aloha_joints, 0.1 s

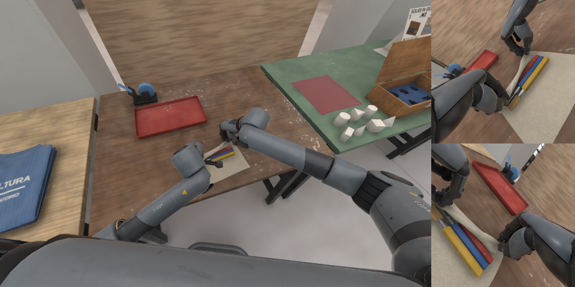R joints 42 36 -63 96 41 -48 20, 577 0 31, 1 1 -100, 68 73 1, 0, tips 17 43 122, 24 54 124, 6 53 123, -14 43 57. L joints -1 24 -44 120 -15 -81 59, 454 106 37, 1 0 -100, -99 -16 -1, 0, tips 17 -49 120, 24 -55 124, 6 -50 122, -14 -43 56. Torso joints 709. Base. Head 6 54. Camera 123 7 633, 58 6 -81, 10 -100 0
[-0.016, 0.427, -0.773, 2.093, -0.264, -1.419, 1.025, 0.00, 0.017, -0.049, 0.120, 0.024, -0.055, 0.124, 0.006, -0.050, 0.122, -0.014, -0.043, 0.056, 0.729, 0.632, -1.095, 1.668, 0.720, -0.833, 0.347, 0.00, 0.017, 0.043, 0.122, 0.024, 0.054, 0.124, 0.006, 0.053, 0.123, -0.014, 0.043, 0.057, 0.709, 0.000, 0.000, 0.000, 0.097, 0.950]

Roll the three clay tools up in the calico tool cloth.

[-0.016, 0.427, -0.774, 2.093, -0.265, -1.419, 1.025, 0.00, 0.021, -0.066, 0.111, 0.023, -0.042, 0.119, 0.006, -0.043, 0.118, -0.014, -0.043, 0.056, 0.718, 0.647, -1.081, 1.702, 0.698, -0.857, 0.383, 0.00, 0.020, 0.064, 0.111, 0.023, 0.041, 0.118, 0.006, 0.043, 0.118, -0.013, 0.043, 0.057, 0.709, 0.000, 0.000, 0.000, 0.097, 0.950]
